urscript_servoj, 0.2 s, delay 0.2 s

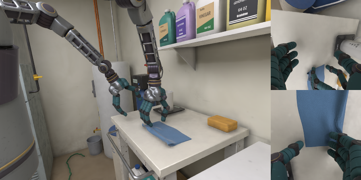R joints 22 72 -2 68 -26 38 -137, 741 -411 31, -4 4 -100, -69 72 6, 92, tips 0 -61 232, 37 59 235, 0 59 235, -37 59 235. L joints -7 80 12 78 99 -14 37, 813 -210 110, 33 -33 -88, 63 -62 47, 139, tips 0 86 232, 37 -82 235, 0 -82 235, -37 -82 235. Torso joints 420. Camera -175 -634 424, 92 35 -18, 34 -94 -9
servoj([0.3892, 1.2576, -0.0395, 1.1850, -0.4451, 0.6598, -2.3851]) # right
rq_move(139) # right
set_thumb([0.000, -0.061, 0.232]) # right
set_index([0.037, 0.059, 0.235]) # right
set_middle([0.000, 0.059, 0.235]) # right
set_ring([-0.037, 0.059, 0.235]) # right
servoj([-0.1296, 1.3977, 0.2070, 1.3628, 1.7343, -0.2393, 0.6467]) # left
rq_move(79) # left
set_thumb([0.000, 0.086, 0.232]) # left
set_index([0.037, -0.082, 0.235]) # left
set_middle([0.000, -0.082, 0.235]) # left
set_ring([-0.037, -0.082, 0.235]) # left
set_torso([0.420])

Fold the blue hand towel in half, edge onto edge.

servoj([0.3922, 1.2632, -0.0353, 1.1772, -0.4455, 0.6705, -2.3960]) # right
rq_move(146) # right
set_thumb([0.000, -0.056, 0.232]) # right
set_index([0.037, 0.056, 0.235]) # right
set_middle([0.000, 0.056, 0.235]) # right
set_ring([-0.037, 0.056, 0.235]) # right
servoj([-0.1288, 1.3985, 0.2089, 1.3615, 1.7360, -0.2412, 0.6438]) # left
rq_move(78) # left
set_thumb([0.000, 0.085, 0.232]) # left
